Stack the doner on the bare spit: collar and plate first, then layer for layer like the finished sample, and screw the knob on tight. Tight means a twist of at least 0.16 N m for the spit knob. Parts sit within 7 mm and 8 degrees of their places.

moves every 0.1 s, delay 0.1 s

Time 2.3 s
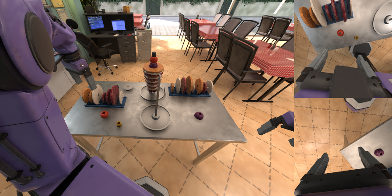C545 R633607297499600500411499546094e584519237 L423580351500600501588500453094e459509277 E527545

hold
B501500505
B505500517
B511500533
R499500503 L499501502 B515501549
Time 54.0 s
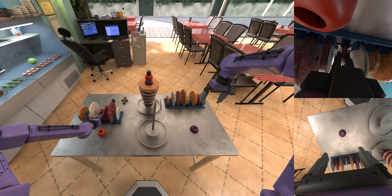C545 R589607351499600500400499501094e573519276 L404668368499553585400498500016e375572278 E500545

L500489498
L500483498
L500474497
L501467497501501500500e494482484
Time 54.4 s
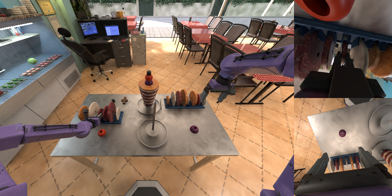C545 R589607351499600500400499501094e573519276 L404664368499553584400498500015e374571276 E500545

L502460496503503502500
L503455495504504503500
L502450494506505505500
L502448495507507505500e492481468
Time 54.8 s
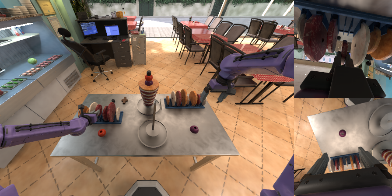C545 R589607351499600499400499501094e573519276 L405649366501551586400496504015e371564268 E500545

L503448495508508506500
L505451495509508507500
L512458495510509508500
L519466496511510508500
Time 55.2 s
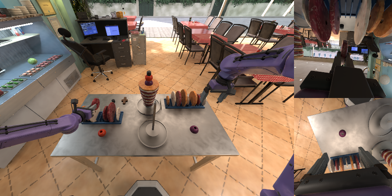C545 R589607351499600500400499501094e573519276 L406630364506542591402487513015e369557257 E500545

L526474496511512509500
L530479496512512510500
L532482496513513510500
L532483495513513509500
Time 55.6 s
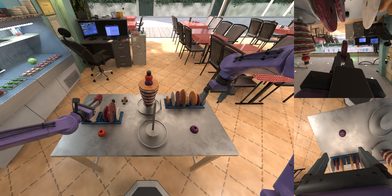C545 R589607351499600500400499501094e573519276 L416620363516530594407473524015e368557252 E500545

L532483495513513509500
L532483495513513509500
L532484495513512510500e497513501
L531484494512512510500
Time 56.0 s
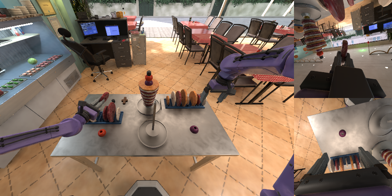C545 R589607351499600500400499501094e573519276 L428614361529517594416457533015e366563252 E500545

L532484494512513510500
L533483494513513509500
L533484494513513509500
L533485493512512509500
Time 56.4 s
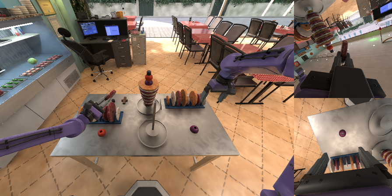C545 R589607351499600500400499501094e572519276 L440607359542506591428441537015e365566253 E500545

L532485493512513510500
L531485492512513510500
L531485492512513510500
L531484492512513509500
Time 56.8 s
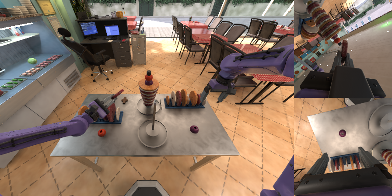C545 R589607351499600500400499501094e572519275 L452601356556499583443427538015e367565257 E500545

L532484492513513509500
L532485492513512509500
L533485492513512510500
L534485491512513510500
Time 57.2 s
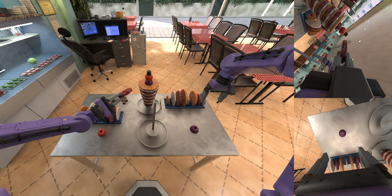C545 R589607351500600500400500501094e573519275 L464595353569494572458415532015e370561263 E500545

L533486491512513510500
L531486492512512509500
L530485492513512509500
L531485492513513510500
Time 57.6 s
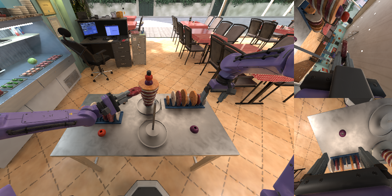C545 R589607351499600500400499501094e572519276 L476590350581493559474406524015e374555269 E500545

L531486492512513510500
L530487491512512509500
L529490490511511508500
L529494487510510507500
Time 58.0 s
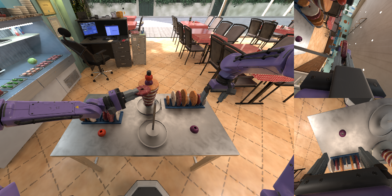C545 R589607351499600500400499501094e572519275 L488585347590495544489401511015e381548275 E500545

L527500485508508506500
L525505483506506505500
L522507483505504504500
L519507486504504503500
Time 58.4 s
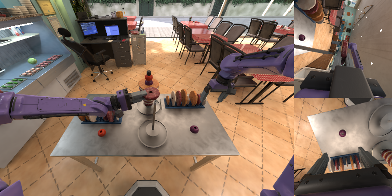C545 R589607351499600500400499501094e572519275 L498585341594499534498400502015e387544279 E500545

L513505490
L507502494
hold
L500500499
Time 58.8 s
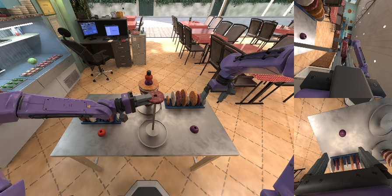C545 R589607351499600500400499501094e572519275 L503587338595500532500400499015e389544282 E500545

hold
hold
L501500500
L501501500
L501503499
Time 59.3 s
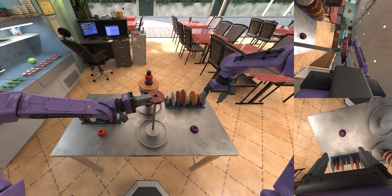C545 R589607351499600500400499501094e572519275 L503587338595500532500400499015e389544282 E500545

L500506499e498506504
L500511499e498509506
L500516500
L499521500
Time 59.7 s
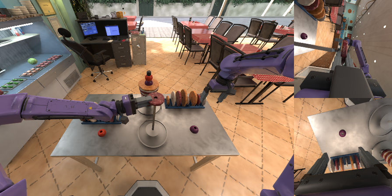C545 R589607351499600500400499501094e573519276 L503590338595500532500400499015e389546283 E500545

L499523500
L499524500
L500524500
L500528500
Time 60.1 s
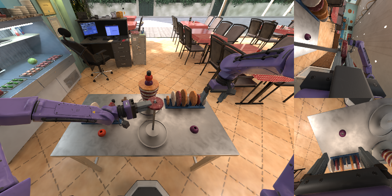C545 R589607351499600500400499501094e572519276 L503599338595499532500400499015e390551287 E500545

L500532500
L500538499e505524514
L500542499e505527515
L500546499e507530515
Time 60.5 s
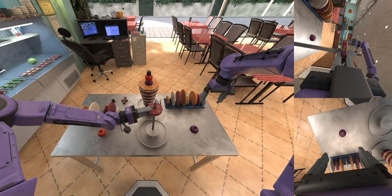C545 R589607351499600500400499501094e572519276 L503611338595500532500400499015e392557292 E500545

L500547500e510530516
L500548500e510531514
L500546500
L500546499
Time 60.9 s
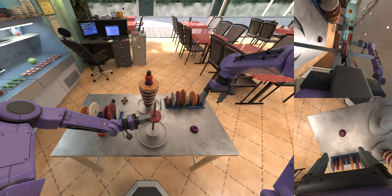C545 R589607351499600500400499501094e572519276 L503629338595499532500400499015e395569298 E500545

L500544500
L500544500
L501544500
L501542499e512531504
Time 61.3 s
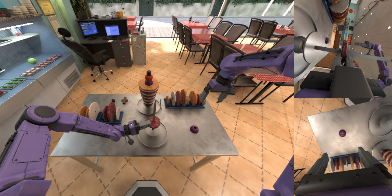C545 R589607351499600500400499501094e572519276 L503646338595499531500400499015e400580302 E500545

L500539499e510530502
L499530499
L499521499
L500511499
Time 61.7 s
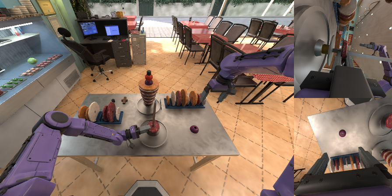C545 R589606351499600500400499501094e573519275 L503659338595499532500400499015e405590303 E500545

L500506499
hold
hold
hold
L500498500500500500515
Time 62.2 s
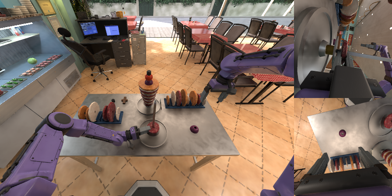C545 R589606351499600500400499501094e572519275 L503661338595500532500400499015e406593303 E500545

L499496500500500500508
hold
hold
L498499500
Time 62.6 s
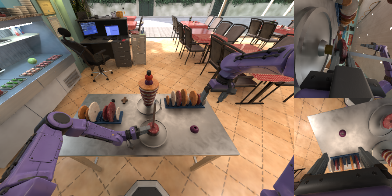C545 R589606351499600500400499501094e572519275 L503660338595500532500400499024e406592303 E500545

L496499499
L491499497
L487500495
L484500494
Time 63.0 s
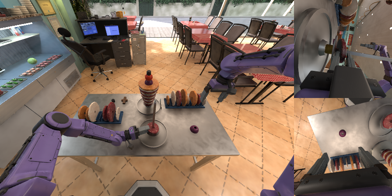C545 R589606351499600500400499501094e572519275 L501660337595500532500400499023e405591303 E500545

L484500495
L487500496
L492500498
L496500499
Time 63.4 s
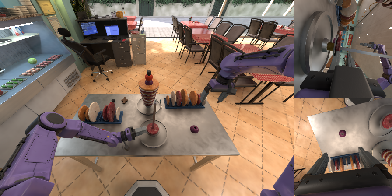C545 R589606351499600500400499501094e573519275 L496660335595500532500400499023e401590301 E500545

hold
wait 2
L500499500
L499497500499499499500
L497492502496496498500
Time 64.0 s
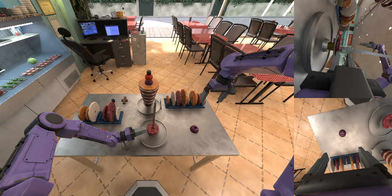C545 R589606351499600500400499501094e572519275 L495660335595500532500400499023e401590301 E500545

L494487504494494496500
L490482507491491494500e485495491
L486480508489489492500
L486479508488487491500
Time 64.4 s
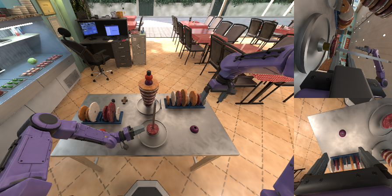C545 R589607351499600500400499501094e572520275 L492656337591498540494400508023e397589299 E500545

L486481508488487491500
L486486508488488491500
L484491507488488491500
L483496507488488491500
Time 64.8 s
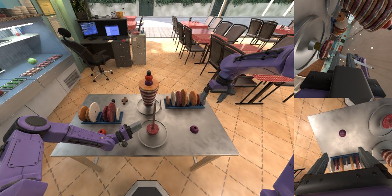C545 R589607351499600500400499501094e573519276 L486650340583495555481404522023e391587295 E500545

L482497508487487491500
L483498508487487491500
L483498507487487491500
L483498507488487492500
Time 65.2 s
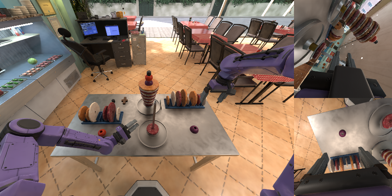C545 R589607351499600500400499501094e573519276 L480649343572497569465412533023e387587292 E500545

L483498507488487492500
L483498508488487492500
L483499508487487491500
L483499506487487491500
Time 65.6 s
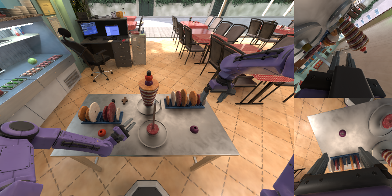C545 R589607351499600500400499501094e573519276 L473648346560502580450422539023e384586289 E500545

L482499506488487491500e491499491
L482499506488487492500
L482499506487487491500
L483500506487487491500
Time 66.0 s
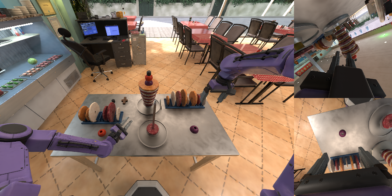C545 R589607351499600500400499501094e573519276 L466648349546510588436436541023e382586287 E500545

L483500506488488491500
L483500506488488492500
L483499506488487492500
L483499505487487492500
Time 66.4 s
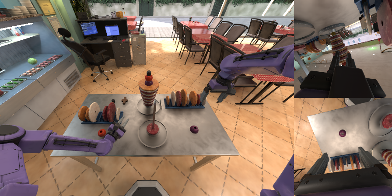C545 R589607351499600500400499501094e573519276 L460649351534520592422451539023e379584284 E500545

L483500504487487492500
L483500505488488492500
L483500505488487491500
L483500506487487491500
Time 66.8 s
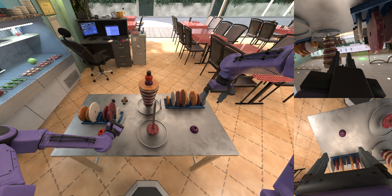C545 R589607351499600500400499501094e572519276 L453649352521532592412465532023e377581282 E500545

L483500505487487491500
L483500505487487492500
L483500504487487492500
L483499504487487492500
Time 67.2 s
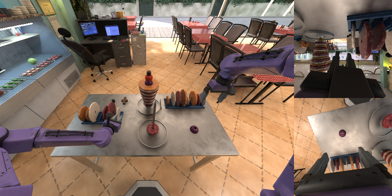C545 R589607351499600500400499501094e573519276 L447649354510546588404481521023e376578280 E500545

L483500504488487492500
L485501504488488492500
L486504505489489492500
L489510507491491494500
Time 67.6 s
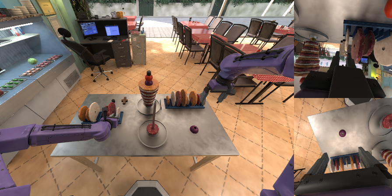C545 R589607351499600500400499501094e573519276 L441649355502559581401493508023e375576278 E500545

L492516508494494496500
L496520509497497498500
L498519509
L500514507
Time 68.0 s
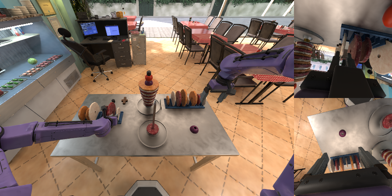C545 R589607351499600500400499501094e573519276 L438655358500564577400499501023e376576280 E500545

L500507504
hold
L500500500
hold
L500500500499500500500
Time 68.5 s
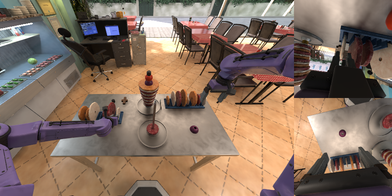C545 R589607351499600500400499501094e573519276 L438658360500564577400499501023e377578282 E500545

hold
hold
hold
hold
R499503502501502501500
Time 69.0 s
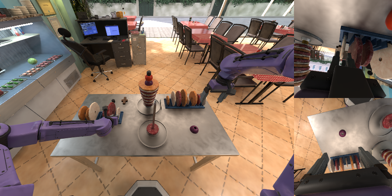C545 R589607351499600500400499501094e573519276 L438658360500565576400499501023e377577282 E500545

R495509506502507502500e505504503
R490519513505514505500e510508507
R485528521507523508500e515512510
R481536527509532512500e520516514
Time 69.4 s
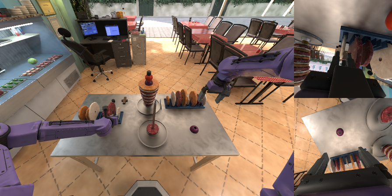C545 R587611354496600504401495512094e574520277 L438658360500565576400499501023e377577282 E500545

R477542532510540516500e524521516
R474544536511547521500e528525516
R474544539511554526500e532530515
R477541540510560530500e535534513
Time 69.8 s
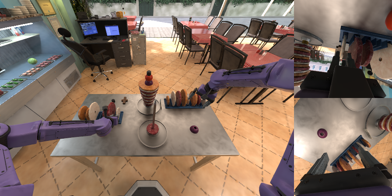C545 R578627367481596522424472558094e582528283 L438658360500565576400499501023e377577282 E500545

R483537539508565535500e536537511
R491531537507567539500e536539507
R502525534507567541500e535540503
R513519530507565542500
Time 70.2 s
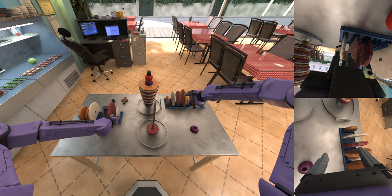C545 R573640381472581552508449585094e594541288 L438658360500565576400499501023e377577282 E500545

R522514525507561543500
R530510518508556541500e529535493
R534508512508550537500e525531492
R533505508508542532500e519525492
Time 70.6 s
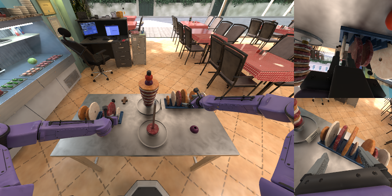C545 R582646390484563576585470543094e605555287 L438658360500565576400499501023e377577282 E500545

R530504504507534526500e516521492
R523503501506524518500e511515494
R514501499504515511500
R506501499
